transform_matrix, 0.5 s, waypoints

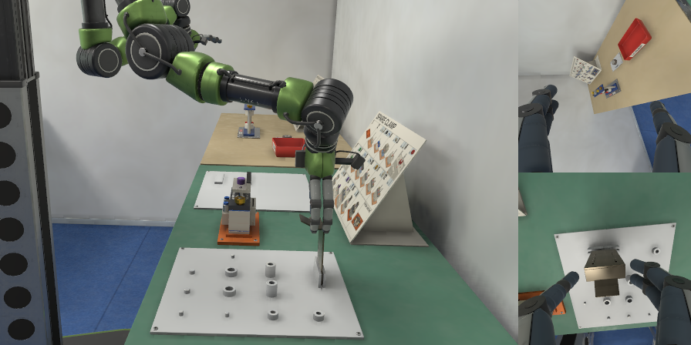R 516 -490 940, 2 -4 -100, -26 -97 3, 73, tips 0 -46 146, 12 44 147, -12 44 147. L 469 490 1189, 71 50 -50, -41 -28 -87, 126, tips 0 75 145, 12 -74 147, -12 -74 147. Base. Camera 160 -1295 1282, 27 92 -28, 96 -27 4
right matrix: 0.966 -0.257 0.021 0.516 -0.256 -0.966 -0.037 -0.490 0.029 0.030 -0.999 0.940; gripper: 0.073; thumb: 0.000 -0.046 0.146; index: 0.012 0.044 0.147; middle: -0.012 0.044 0.147
left matrix: 0.572 -0.407 0.712 0.469 -0.820 -0.282 0.498 0.490 -0.002 -0.868 -0.496 1.189; gripper: 0.126; thumb: 0.000 0.075 0.145; index: 0.012 -0.074 0.147; middle: -0.012 -0.074 0.147
base: 0.000 0.000 0.000

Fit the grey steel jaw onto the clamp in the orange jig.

right matrix: 0.966 -0.257 0.023 0.515 -0.256 -0.966 -0.038 -0.490 0.031 0.031 -0.999 0.933; gripper: 0.062; thumb: 0.000 -0.036 0.146; index: 0.012 0.034 0.147; middle: -0.012 0.036 0.147
left matrix: 0.572 -0.407 0.712 0.469 -0.820 -0.282 0.498 0.490 -0.002 -0.869 -0.495 1.189
